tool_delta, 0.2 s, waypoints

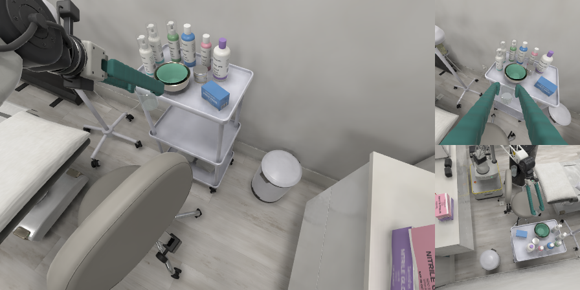R -215 451 491, 8 77 63, 99 0 -12, 61. Camera 1436, 4 85 52, 100 -5 0

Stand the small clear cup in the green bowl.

R554514516500503499490
